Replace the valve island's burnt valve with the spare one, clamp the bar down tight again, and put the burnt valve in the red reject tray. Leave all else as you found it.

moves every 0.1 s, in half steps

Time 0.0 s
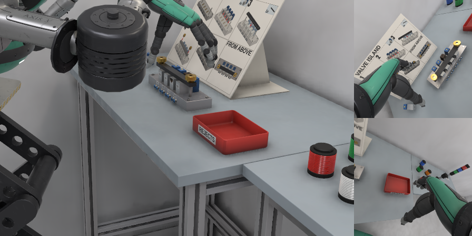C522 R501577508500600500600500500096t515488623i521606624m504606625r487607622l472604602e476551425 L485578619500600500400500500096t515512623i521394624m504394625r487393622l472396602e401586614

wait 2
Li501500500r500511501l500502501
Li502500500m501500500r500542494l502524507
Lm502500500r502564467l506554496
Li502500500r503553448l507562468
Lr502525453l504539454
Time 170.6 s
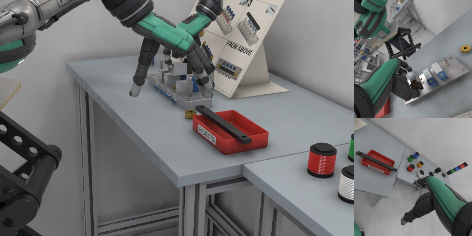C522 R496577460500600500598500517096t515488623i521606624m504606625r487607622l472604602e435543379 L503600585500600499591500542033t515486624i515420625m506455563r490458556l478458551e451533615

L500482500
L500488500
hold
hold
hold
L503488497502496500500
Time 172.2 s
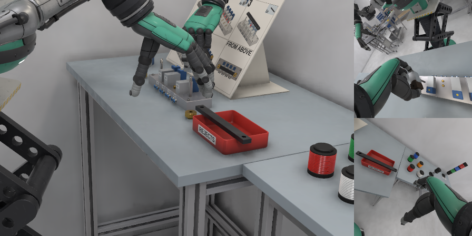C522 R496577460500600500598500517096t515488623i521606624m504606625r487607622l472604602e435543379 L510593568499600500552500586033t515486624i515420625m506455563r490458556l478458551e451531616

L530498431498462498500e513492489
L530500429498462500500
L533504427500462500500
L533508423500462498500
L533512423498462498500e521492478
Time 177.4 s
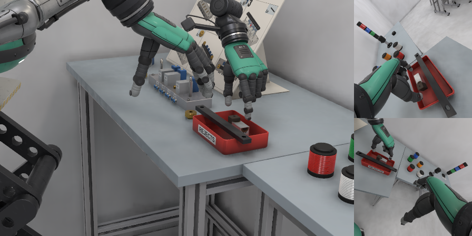C522 R496577460500600500598500517096t515488623i521606624m504606625r487607622l472604602e435543379 L533605520500600500462500592050t515498624i515409625m506457574r490460566l478461559e468528596

L493474515500510500500e491496514
L492478519500510500500e491498514
L488482524500510502500
L487480530500510500500
L482486537500510500500
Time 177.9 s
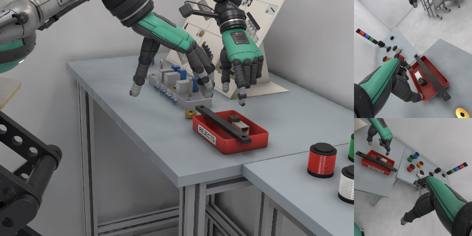C522 R496577460500600500598500517096t515488623i521606624m504606625r487607622l472604602e435543379 L530600525500600500470500596051t515498624i515409625m506457574r490460566l478461559e464528601

L478484544500508500500
L476482554500508502500
L473484564500510502500e462500541
L469486573500510500500e455498543
L466488580500510500500
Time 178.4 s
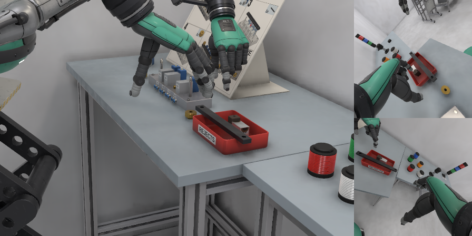C522 R496577460500600500598500517096t515488623i521606624m504606625r487607622l472604602e435543379 L523596540501600500479500598051t515498624i515409625m506456574r490460566l478461559e455528612

L463490584500510502500
L462494588502510502500
L462498590502510502500
L461500594502510500500
L460500596500510500500
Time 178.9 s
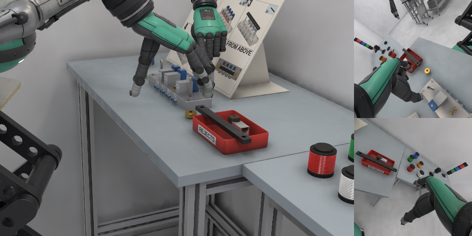C522 R496577460500600500598500517096t515488623i521606624m504606625r487607622l472604602e435543379 L513594563501600500487500599051t515498624i515409625m506456574r490460566l478461559e439533623

L459500600500510502500e442514528
L457500601502510502500e444512522
L457500601502508502500
L457500601502508502500
L458502603502510502500
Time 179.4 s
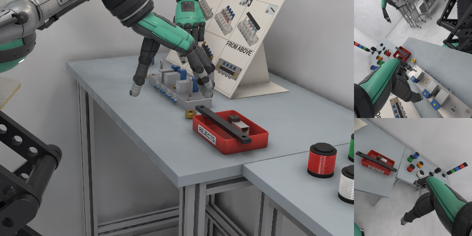C522 R496577460500600500598500517096t515488623i521606624m504606625r487607622l472604602e435543379 L501594589501600499495501600051t515498624i515409625m506456574r490460566l478461559e423537629

L461500602502510500500
L461500602502510500500
L463498600502510502500
L466500597502510502500
L469502593502510502500
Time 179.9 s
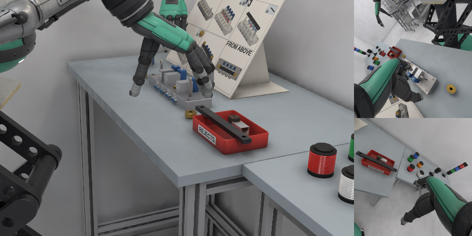C522 R496577460500600500598500517096t515488623i521606624m504606625r487607622l472604602e435543379 L491594615501600500505500600051t515498624i515409625m506456574r490460566l478461559e414540630

L469504592502510502500
L470508588502508500500
L472512582502508500500
L475514576502510502500
L478514569502510502500
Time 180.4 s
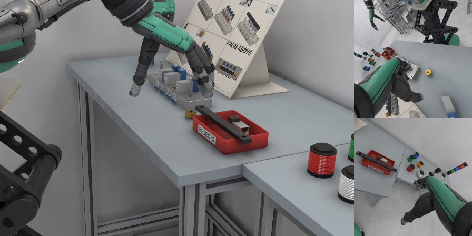C522 R496577460500600500598500517096t515488623i521606624m504606625r487607622l472604602e435543379 L483597637500600499513501599051t515498624i515409625m506456574r490460566l478461559e415540630

L483516560502510500500
L486516552502510500500
L488516546502510500500
L487514540500510500500
L488514534500510500500e525496497
